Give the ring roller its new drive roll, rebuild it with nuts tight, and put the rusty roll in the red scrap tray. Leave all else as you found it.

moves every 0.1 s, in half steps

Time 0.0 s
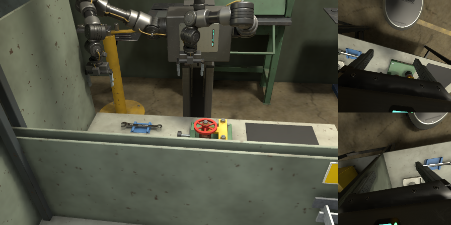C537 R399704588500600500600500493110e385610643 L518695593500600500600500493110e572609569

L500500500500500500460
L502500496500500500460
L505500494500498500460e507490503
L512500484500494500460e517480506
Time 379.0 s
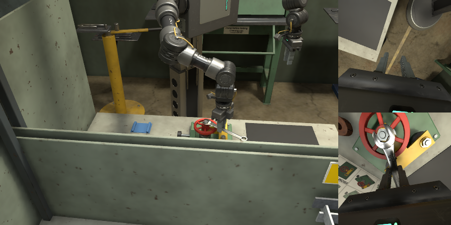C537 R550720509500600500563500577019e497625525 L636673578500600500494500600033e656573629

R517496492
R522498490
R527496488
R525492489500496500500
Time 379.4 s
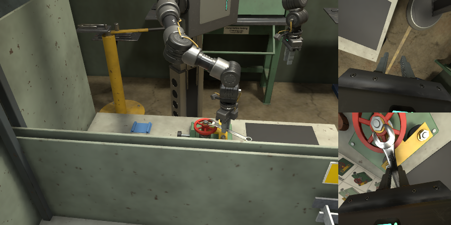C537 R555719507500600500563500578019e502625525 L636673578500600500494500600033e657573629

R513490495498488499500
R507484510498466499500
R511476525500434500500
R519476540500408500500e512468497
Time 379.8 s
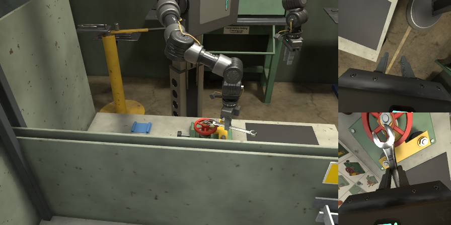C537 R557716509500600500534500594019e504622525 L636673578500600500494500600033e657573629

R529486551500392500500e522472499
R534498555500386500500e532480502
R536506556502386501500e540486505
R530518554500390500500e541492506
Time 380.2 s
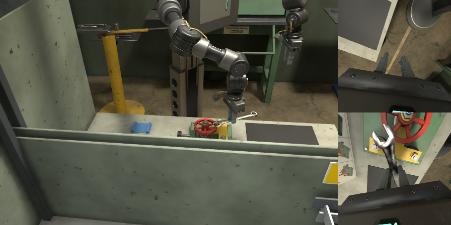C537 R564716520500600500456500590019e510618525 L637673578500600500494500600033e656572629

R524534549500396500500
R514544535500420500500
R507548519500460500500
R500542504
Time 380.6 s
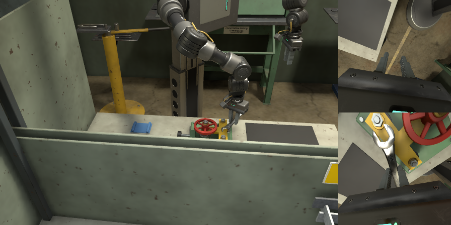C537 R566725526500600500420500561019e516621527 L636673578500600500494500600033e656573629

R497524497
R497508492
R497500492
R499498493
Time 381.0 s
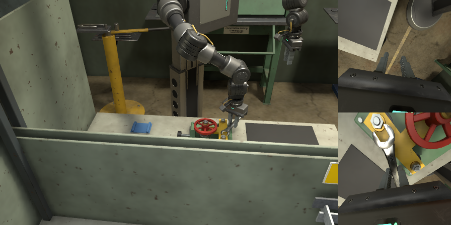C537 R566728525500600500421500561019e516623527 L636673578500600500494500600033e656573629

R498496495
R495496496500498500500
R491496496500496500500
R489498495498494499500
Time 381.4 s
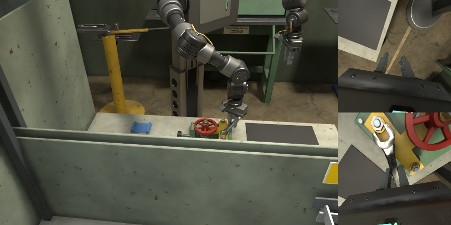C537 R565727525500600501420500560019e515623527 L637673578500600500494500600033e656573629

R487500494498492499500
R493502497
R501502494500502500500
R506502492500510500500
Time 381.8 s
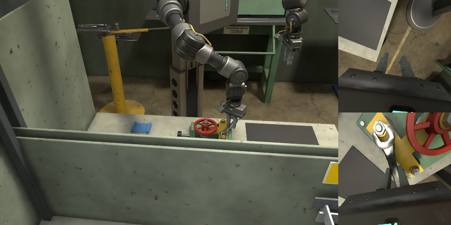C537 R564728523500600500419500559019e514623527 L636673578500600500494500600033e656573629

R509500491500512500500
R505500494500510500500
hold
hold
hold
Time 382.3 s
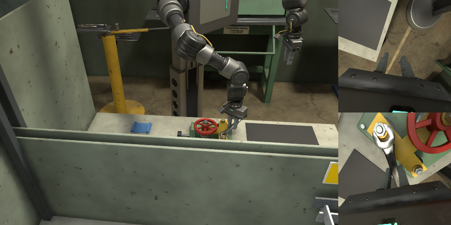C537 R565728522500600500423500564019e515623527 L636673578500600500494500600033e656573629

R496500500500494500500
R492502498500488500500
R493502492500494500500
R498500486500504500500
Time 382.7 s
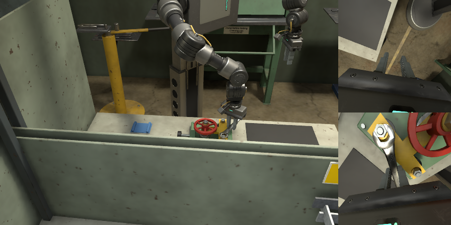C537 R564728522500600500420500560019e514623527 L636673578500600500494500600033e656573629

R507500481500516500500
R516500481500530500500
R525500474500548500500
R530498463498564499500
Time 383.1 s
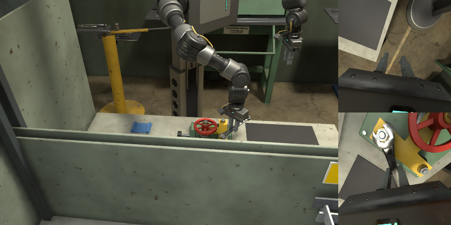C537 R566728518500600501434499575019e517625528 L636673578500600500494500600033e656573629

R528496454498572499500e533512511
R523496445498578499500
R516496441498580499500
R508498440497576501500
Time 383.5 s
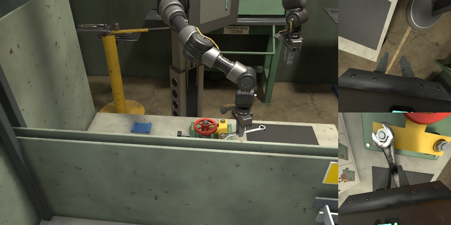C537 R571728508500600501481499598019e523629531 L637673578500600500494500600033e657573629

R499498445497568501500
R495498454497558501500
R494498462497546501500
R494500471497532501500
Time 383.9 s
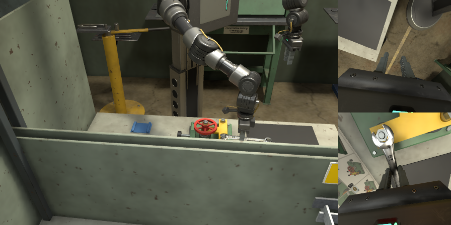C537 R572728500501600501522498597019e529632534 L637673578500600500494500600033e657573629

R494500480497520501500
hold
hold
hold
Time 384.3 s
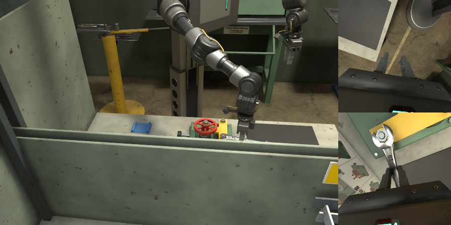C537 R571728498501600501530499595019e530633535 L637673578500600500494500600033e657573629

R495500487497508501500
R495500482497514501500
R493500481497516501500
R495502482497514501500
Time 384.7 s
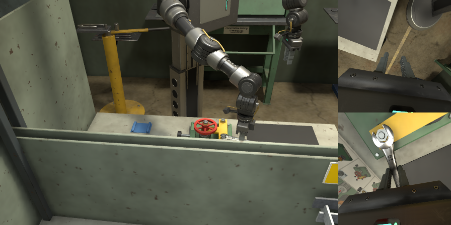C537 R571728497501600501536499593019e532633535 L636673578500600500494500600033e657573629

R495502487497510501500
hold
hold
hold
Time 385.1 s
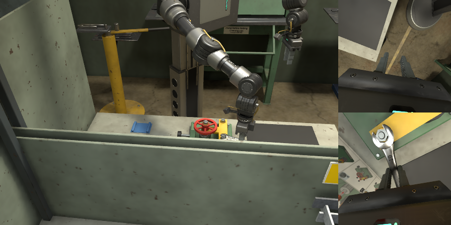C537 R571728496500600501539499592019e533634536 L636673578500600500494500600033e657573629

R495500487497510501500
R492500483497516501500
R491498482497518501500
R492498485497516501500
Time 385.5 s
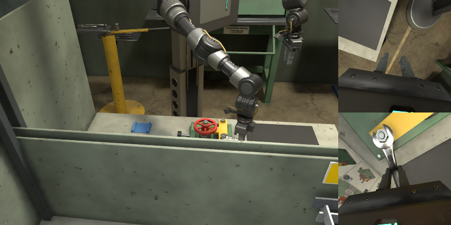C537 R570728495500600501546499589019e533634536 L637673578500600500494500600033e657573629

R492498488
hold
R495498491
hold
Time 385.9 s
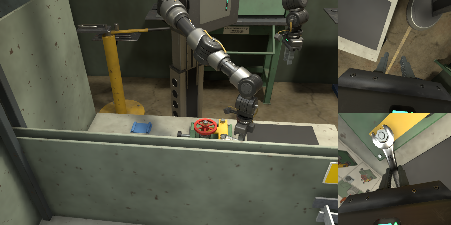C537 R570728495500600501548499587019e534634537 L637673578500600500494500600033e657573629

hold
hold
R498500499497494501500
R501500503497486501500
R505500504498486499500
